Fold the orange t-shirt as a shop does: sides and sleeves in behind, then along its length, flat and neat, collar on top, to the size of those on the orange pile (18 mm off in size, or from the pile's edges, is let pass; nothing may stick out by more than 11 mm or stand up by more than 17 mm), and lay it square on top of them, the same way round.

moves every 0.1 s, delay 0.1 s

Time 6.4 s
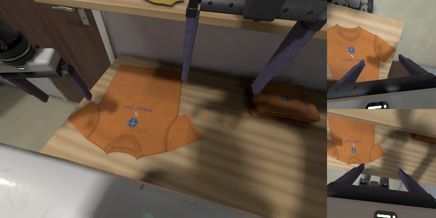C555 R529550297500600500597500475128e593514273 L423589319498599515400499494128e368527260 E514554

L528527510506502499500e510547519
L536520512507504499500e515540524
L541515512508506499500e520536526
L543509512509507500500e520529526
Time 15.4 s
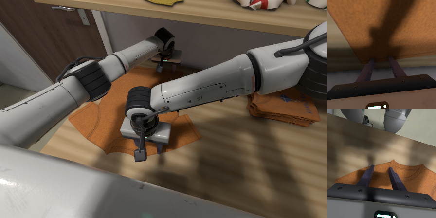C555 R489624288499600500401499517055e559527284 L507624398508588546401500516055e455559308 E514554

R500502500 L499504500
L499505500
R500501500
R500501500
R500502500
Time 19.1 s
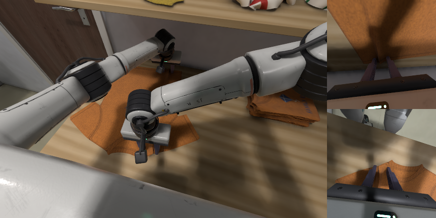C555 R489626288499600501401499516038e558528285 L507624399508588547401500516037e455560309 E514554

hold
hold
hold
R501502500499500499495 L499505499499500500495
hold
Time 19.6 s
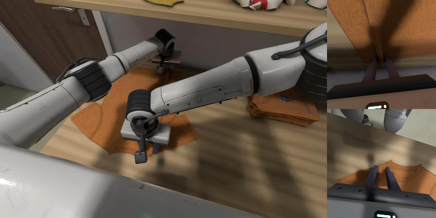C555 R489626288499600501401499516031e558528285 L507624399508588547401500516031e455559309 E514554

R500503500500500500500
hold
R501503500500500500495 L499505500499500501494
hold
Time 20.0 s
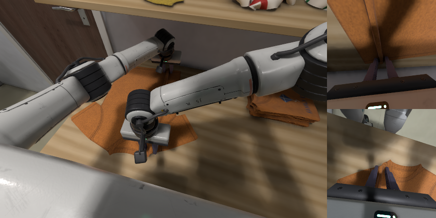C555 R489626288499600501401499516026e558528285 L507624399508588547401500516027e455559309 E514554

hold
R501502500
R501502500499500500493 L499506500500500500494
R501503500
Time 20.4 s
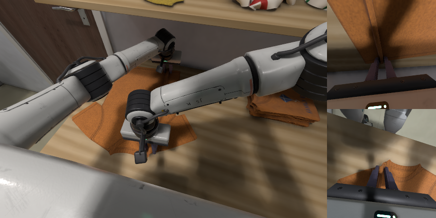C555 R489626288499600501401499516021e558528285 L507624399507588547401500516021e456559309 E514554

hold
hold
R501503501500500499495 L499505499499499500494
hold
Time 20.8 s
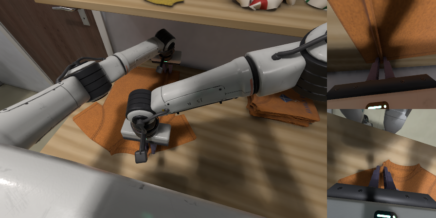C555 R489626288499600500401499516010e558528285 L508624399508588547401500516010e455559309 E514554

R501502500 L499506500499500500500
hold
R501503501500500500497 L499505500499500500497
hold
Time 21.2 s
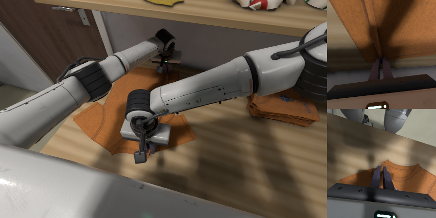C555 R489626288500600501401499516005e558528285 L508624399508588547401500516005e456559309 E514554

R501502500499500500503 L499505500499500500503
hold
R501502500500500500495 L499505499500500500495
hold
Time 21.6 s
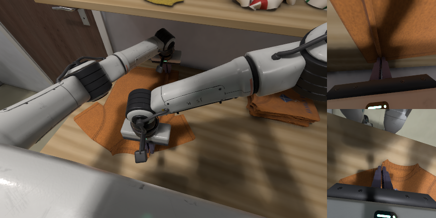C555 R489626288499600500401499516005e558528285 L507624399508588547401500516005e456559309 E514554

R500503501
hold
R501502500
hold
L499506500
hold
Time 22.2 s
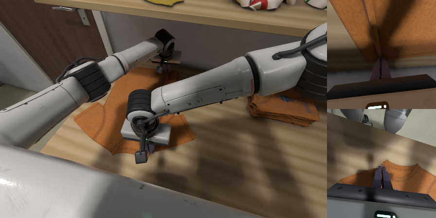C555 R489626288499600501401499516004e558528285 L507624399508588547401500516003e455560309 E514554

L499505500
hold
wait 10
R505498497499499499500 L498503497499498501500
R509493494499497498500 L496501495499496501500
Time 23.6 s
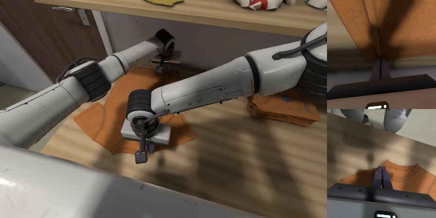C555 R489626288499600501401499516004e559528285 L507624398508588547401500516003e455560309 E514554

R511489492499496499500 L495499493499496500500
R512488491499496500500 L495497492500496500500
R514487490499496500500 L496495492500495500500
R515487490500496499500 L496495492499495500500
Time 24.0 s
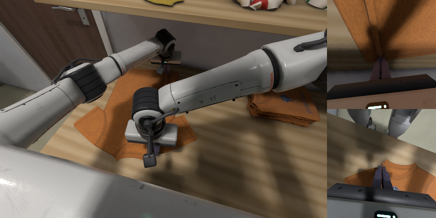C555 R494621284500600500401500510004e563524284 L506623395504588547400500510003e452561308 E514554

R516487489500495499500 L495495491499495500500
R516487488500494500500 L494495489500494500500
R518487489499493500500 L494496488500493500500
R520488488499493499500 L493496488499493500500
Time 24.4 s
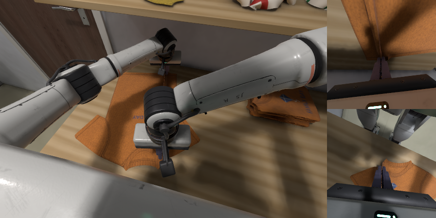C555 R502615280500600500400500502004e570519282 L503621391501588547400500501003e448562308 E514554

R521488488500493499500 L493497487499493500500
R522488488500492500500 L492498485499492500500
R524488487499491500500 L491499483499491501500
R525488486499491500500 L490499482499491500500
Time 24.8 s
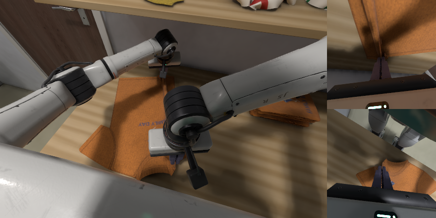C555 R511609274500600500400500491004e579515279 L500620385495589546401500490003e444563308 E514554

R526489487500490499500 L488499480500490500500
R527489487500489499500 L487499478499489500500e488501499
R528489488499489499500 L487500477499488500500e489499500
R529489490499489500500 L487499476499488500500e489498501
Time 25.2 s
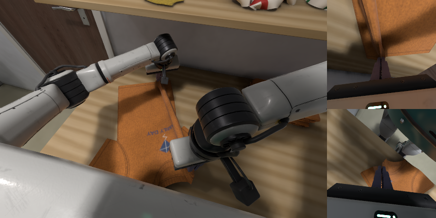C555 R523604268500600500403500475004e591511274 L495619375489589544403500475003e439565307 E514554

R529490491500488500500 L485500475498488500500e488496501
R529490493500488499500 L485499475498488500500e489494502
R528489496500488499500 L486499476498488500500e490493502
R526489498499488499500 L486499476498488500500e490492502
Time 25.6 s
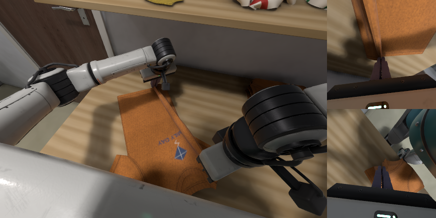C555 R535599265500600500409500458003e605509264 L489618364481590540409500458003e433563308 E514554

R525490500499488499500 L487498476498487500500e490490502
R524490502500488499500 L486497477498487499500e490491502
R524490503501488499500 L487495477498488498500e488491501
R523490505501487499500 L487494477498488497500e487489501
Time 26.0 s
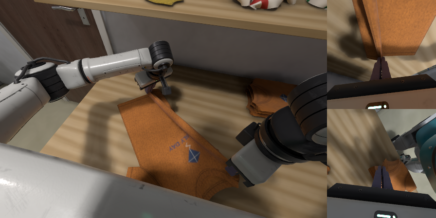C555 R546595265501600500418501443003e616508253 L483617354476591535419501442003e428560308 E514554

R523491507501488498500 L486493477498487496500e485489500
R521491509502488497500 L487491478498488496500e484488500
R518490510502488497500 L488490479498489496500e483488499
R517490510502489498500 L489489481498489495500e484486499
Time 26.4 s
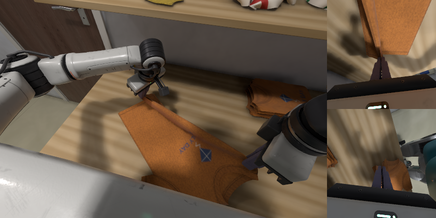C555 R556591269503600503430504428003e623509243 L477614344476593529430504428003e421555308 E514554

R514489511502490498500 L490489483498490495500e485484499
R512488511502491498500 L491489484499491496500e487484499
R510487511502492498500 L492488486500491497500e488483499
R509487511501493498500 L493487487500492497500e489482499
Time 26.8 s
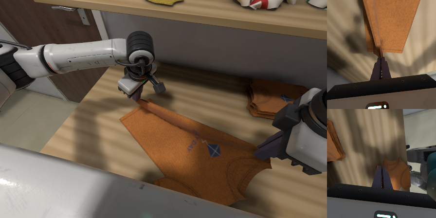C555 R562586273505600506442508419003e626509237 L473609336478595524442507419003e414549308 E514554

R508486511501493499500 L493485489499493497500e491481499
R507485510502493499500 L493484489499494497500e489486497
R506484510502494499500 L494482490500494498500e492486498
R505485509501494499500 L494482491500494498500e493484498
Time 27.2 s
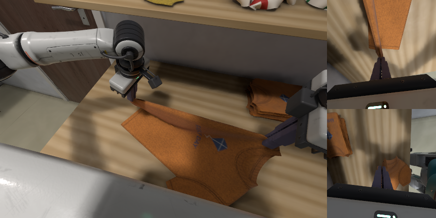C555 R565580278505599509451511414003e626508235 L470602331481596522451510413003e409542307 E514554

R505485509501495499500 L495483492500495498500e494484498
R504484509502495499500 L496483493500495498500e494484498
R503485508502496499500 L496482494500496498500e495484498
R503485507501496499500e499494500 L496482495500496498500e494486497
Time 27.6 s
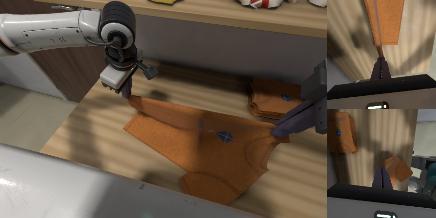C555 R567572282506599512458513410003e626506233 L468594328482596521458512410003e406534306 E514554

R503486507501496499500e499495498 L497484495501497498500e495489497
R502488506501497500500e499496497 L497486495501497499500e497489498
R501492503 L498490498e500491499
hold
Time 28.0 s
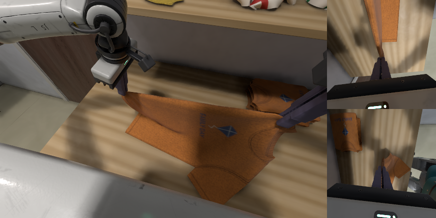C555 R568567285506599513462514409003e626504233 L467587326483596522462514408003e403529304 E514554

hold
R501494503501499499500 L500492500501500499500
R501488504503498499500 L500483500503499499500e499488498
R502485505504498499500 L500479501504498498500e498480496
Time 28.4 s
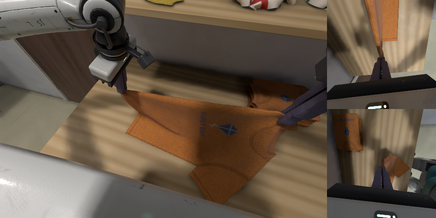C555 R568565285506599514463516408003e626504233 L466585326484596522463515408003e403527304 E514554

R503484506504498498500 L500477501504498498500e498483496
R504483507504498498500 L500475501504498498500e496487496
R504482507505498498500 L500474501505499497500e497484494
R504481508506498498500 L501472502506499497500e495479492
